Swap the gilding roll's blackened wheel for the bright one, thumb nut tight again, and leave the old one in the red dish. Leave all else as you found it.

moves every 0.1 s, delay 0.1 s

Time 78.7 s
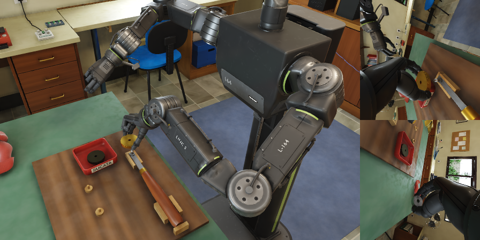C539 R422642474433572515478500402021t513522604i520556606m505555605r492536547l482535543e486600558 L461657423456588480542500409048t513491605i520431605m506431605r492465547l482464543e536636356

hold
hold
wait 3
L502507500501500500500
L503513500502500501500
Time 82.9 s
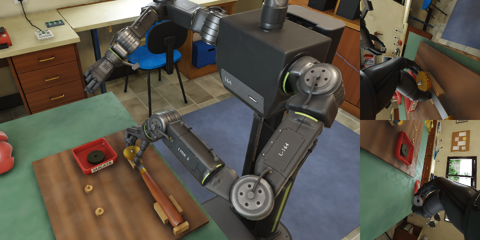C539 R423642474433572515478500402021t513522604i520556606m505555605r492536547l482535543e486600558 L462669423457588480542500409052t513494605i520429605m505429605r492464547l482464542e539642357

Lt500502500i500497500m500497500
Lt500508500i500492500m500492500r499501501l500500502
Lt500508500i500492500m500492500r500502505l500502504
Lm500494500r500501504l501502505
Lr500501503l500501503
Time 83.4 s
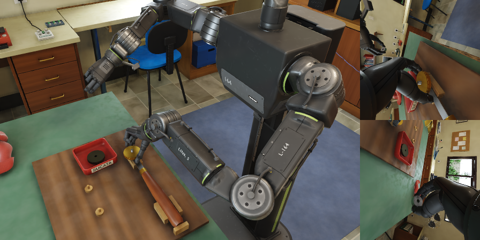C539 R422642474433572515478500402021t513522604i520556606m505555605r492536547l482535543e486600558 L462669423457588480542500409069t513501605i520420605m505420605r492466551l482466546e539642357

R504501497500499499500 Lr500500502
R508501492501496497500 Ll500500501
R513502484502492494500 L502495499r500500502
R519504476503488490500 L502484499l500500501
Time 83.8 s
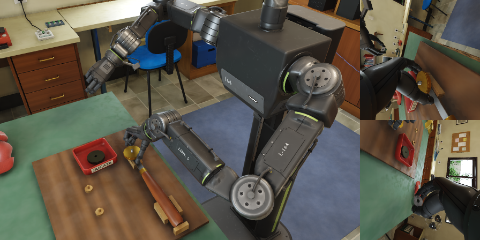C539 R424642472434574513481501402021t513522604i520556606m505555605r492536547l482535543e485599557 L462669423457588480542500409070t513502605i520420605m505420605r492466553l482466548e539642357

R524505470504484487500 L503472494500500501500r500500502l500500501
R527505466504482485500t502511498m499496499 L506462486
R528505464504481484500t502513497i499491497 L512461473499500503500r500500502l501501502
R529505463504481484500t502514496i499490497m500495498 L517467458498500504500
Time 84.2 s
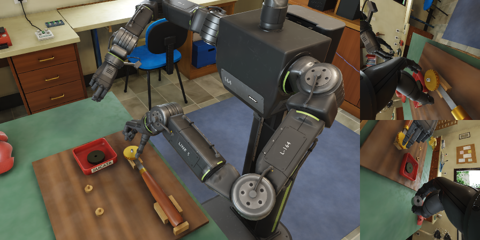C539 R431644463443582507498507400021t513522604i520556606m505555605r492536547l482535543e480597553 L463660421456588480542500409070t513502605i520420605m505420605r492466555l482466549e539639355

R530506463505481484500t501515496m500495498e474479469 L522476447497500505500
R530506463505481484500 L523481441497500505500
R529506463505481484500 L524483439497500505500
R529506464504481483500 L524483439497500505500
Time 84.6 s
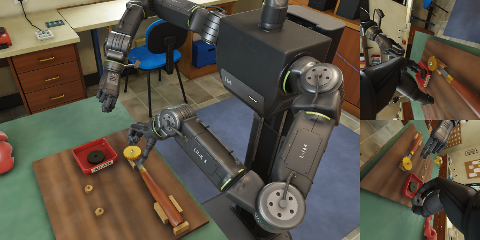C539 R441646449460592500523510403020t513522604i520555606m505555605r492536547l482535543e470590541 L469650401451584477542500409070t513502605i520420605m505420605r492466556l482467550e552631341

R528506463504481483500 L524483439498500505500
R529506463504481483500 L524483438497500505500
R529506463504480483500 L525484438497500505500
R529506463504481484500 L525484438497500505500
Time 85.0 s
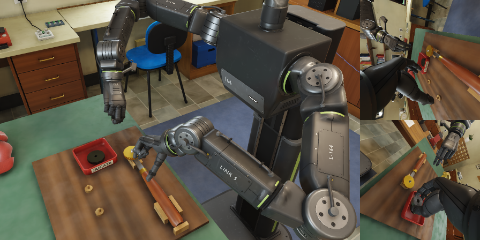C539 R450648437479598498546508411020t513522604i520555606m505555605r492536547l482535543e462587528 L476644381446580475541500409070t513502605i520420605m505420605r492466556l482467550e570624332

R527507465504481484500e483503453 L524484439497500505500
R523507469504482484500 L524483439498499505500e548472492
R519510475503485487500 L523484441498499505500
R515516481501490492500 L522484444498499505500
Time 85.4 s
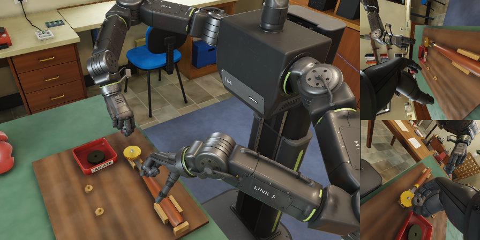C539 R457650427495600500562503422020t513522604i520555606m505555605r492536547l482535543e457589516 L482639363442577474541500409070t513502605i520420605m505420605r492466556l482467550e582618329

R511519488500495496500 L519487453497500504500
R506515495 L514490465498500503500
R503508499t501510498i499492498m500497499 L509494477
L505497489499500501500
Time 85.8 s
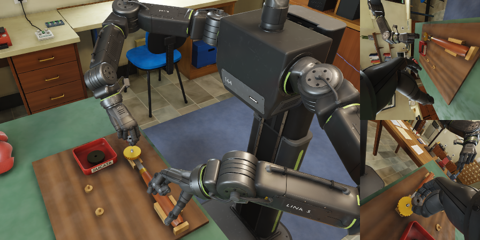C539 R461655423500600500567500426020t513522604i520555606m505555605r492536547l482535543e455593508 L488635347438574472541500409070t513502605i520420605m505420605r492466556l482467550e595612329

hold
Ri499493498m500498499
R501501501
hold
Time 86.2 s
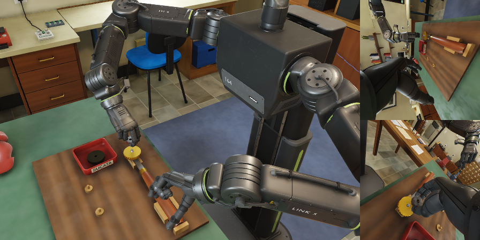C539 R461656423500600500567500426021t512522605i521555606m505555605r492536547l482535543e455593508 L488634346438573472541500409070t513502605i520420605m505420605r492466556l482467550e596611329

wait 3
R500501501
R500501502 L500501502
hold
R500501502
hold
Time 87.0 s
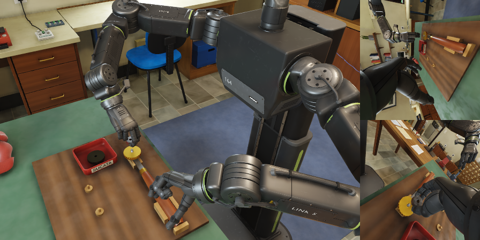C539 R461656423500600500567500426021t512522605i521555606m505555605r492536547l482535543e455593509 L488634346438573472541500409070t513502605i520420605m505420605r492466556l482467550e596611329

hold
hold
R501507501
R502514501
R502518501
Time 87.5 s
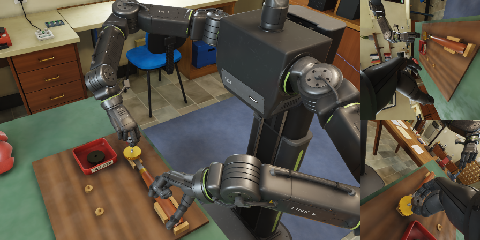C539 R461658423500600500567500426021t512522605i521555606m505555605r492536547l482535543e455594509 L488634346438573472541500409070t513502605i520420605m505420605r492466556l482467550e596611329

R501518501
R501514501
R501511501
R501508500t502511497i498492498
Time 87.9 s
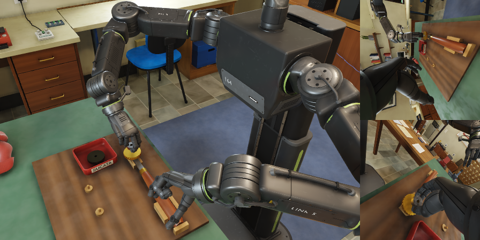C539 R461663423500600500567500426021t512522605i521555606m505555605r492536547l482535543e454596508 L488635346438573472541500409070t513502605i520420605m505420605r492466556l482467550e596611329

R501506500
hold
hold
hold
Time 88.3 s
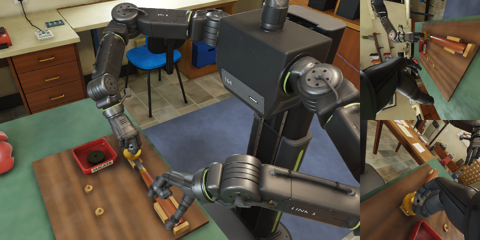C539 R461664423500600500567500426021t513522604i520555606m505555605r492536547l482535543e454597507 L488635346438573472541500409070t513502605i520420605m505420605r492466556l482467550e596611329

R501501501500510500500e501492505
R500501501500521500500
R500501502500534500500
R500502502500543501500e505467509
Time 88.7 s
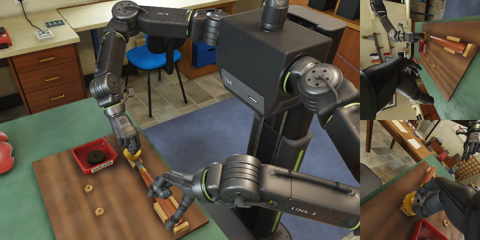C539 R461664423500600500552500414021t512522604i520555606m505555605r492536547l482535543e455594510 L488634346438573472541500409070t513502605i520420605m505420605r492466556l482467550e596611329

R499502502500547500500
R501501502500546500500t502512497i498490497m501496499e505467499 L500500501
R502501502499544499500t502513497e502496509
R502501502499544499500e500526515
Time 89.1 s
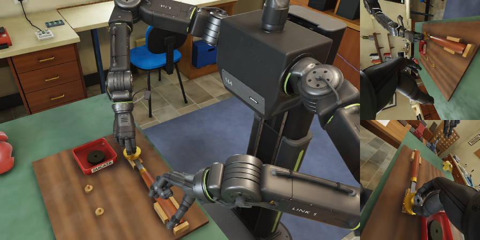C539 R461664423499600502509502400020t512523604i520556606m505556605r492536547l482535543e456585510 L488634346438573472541500409070t513502605i520420605m505420605r492466556l482467550e596612329

R500501502499551500500m500495499
R499501502499561501500t504514496
R499501502499569502500e494525477
R500501501498573502500e493507455
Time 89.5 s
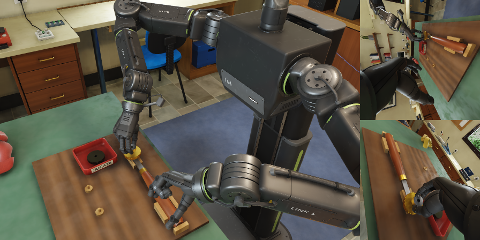C539 R461664423501600502453503412020t512524604i520556606m506557606r492536547l482535543e456593513 L488634346438573472541500409070t513502605i520420605m505420605r492466556l482467550e596612329

R501501501499574502500e495484434
R502502501500573501500e505450413
R501501502501573502500e519432402
R500500502502574503500e531433404
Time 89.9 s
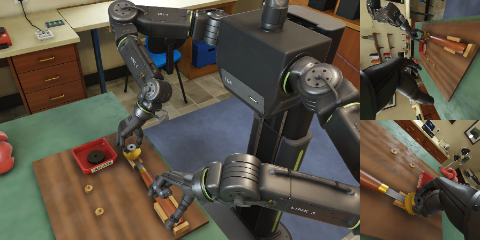C539 R461664423503600499401503483020t512524604i520556606m506556606r492536547l482535543e455585488 L488634347438573472541500409070t513502605i520420605m505420605r492466556l482467550e596611329

R499500503502575503500e537450416
R500500503502574502500e536467432
R500500503502574501500e532480446
R501500502501572500500e527489458
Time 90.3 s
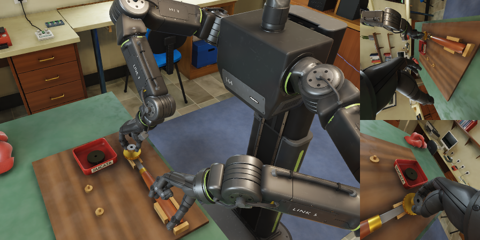C539 R461664423500600499421501562020t513522604i520555605m506554605r492536547l482535543e465572464 L488634346438573472542500409070t513502605i520420605m505420605r492466556l482467550e596611329

R502500501501555500500e519495471
R502500500501533500500m500498499
hold
Rt503513497i499493498
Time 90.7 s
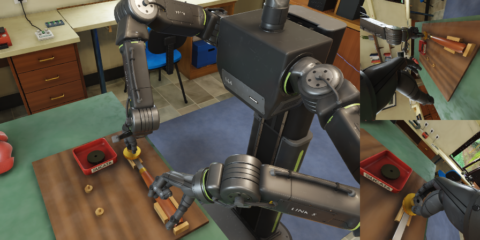C539 R461664423500600500458500591021t512522604i520555605m506555605r492536547l482535543e469571457 L488634346438573472541500409070t513502605i520420605m505420605r492466556l482467550e596611329

Rt503511498m500499500
Ri499493498
Rt501506499i499496499
R501501502500498500500t500501500i500499500m500499500e504495498
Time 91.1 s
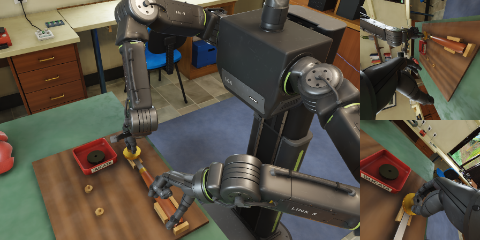C539 R461664423500600500460500591021t513522604i520556606m506555606r492536547l482535543e469571456 L488634346438573472541500409070t513502605i520420605m505420605r492466556l482467550e596611329

R501501501500494500500t500499500i499500500m500500499e506492497
R501501501500485500500t500498500i500501500m500501500
R501501501500473500500t500498500i500502500m500502500
R500500501499456500500t500497500i500502500m500503500
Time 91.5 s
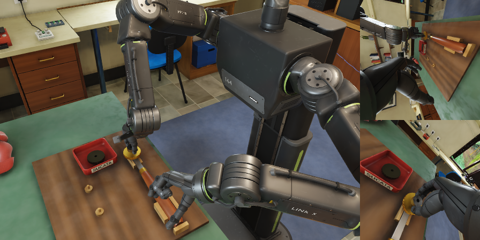C539 R461664423500600501447500585025t513520605i520558606m506557606r492536547l482535543e471569456 L488634346438573472541500409070t513502605i520420605m505420605r492466556l482467550e596611329

R500500501499443500500t500497500i500505500m500506500r500499502l500499502e499483516
R501501502500435499500r500499503l500498503e484493533
R501501502500432500500i500502500m500502500r500498506l500498505e471507549
R501501502500431500500
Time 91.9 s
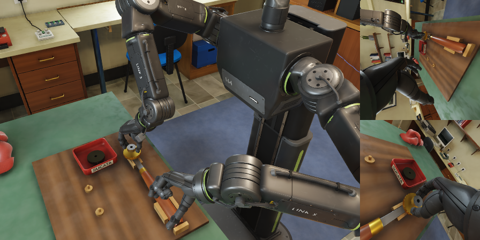C539 R461664423501600501405500533033t513517605i520562606m506562606r492535550l482533546e467566464 L488634346438573472541500409070t513502605i520420605m505420605r492466556l482467550e596611329

R501501502499430500500i500499499r500500503e471511564
R502500501499430500500r500500502l501500501e470522577
R502500502499430500500r500500502l501500501e471535590
R500500502498430500500l501500501e479541592
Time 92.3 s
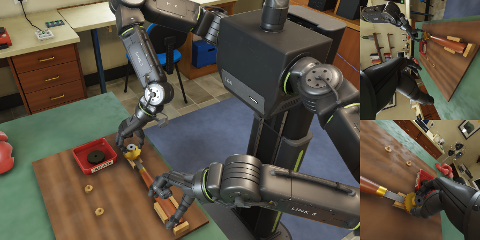C539 R462664423501600502410502456032t513517605i520561605m506562606r492534554l482533549e458573486 L488634346438573472541500409070t513502605i520420605m505420605r492466556l482467550e596611329

R498501503498430500500r500500501l500500501e489538584
R497501504498430500500m500500499r500500501l500500501e498526564
R498501503498435500500e503503535
R498499500497449500500
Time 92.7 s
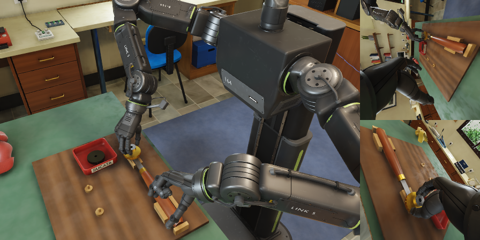C539 R462665424501600504468504405033t513517605i520561605m506562605r492534555l482533550e456582508 L488634347438573472541500409070t513502605i520420605m505420605r492466556l482467550e596611329

R499498499496462499500e508465485
R498499499497472500500e507469480
R497499498498476501500
R498500498498476501500
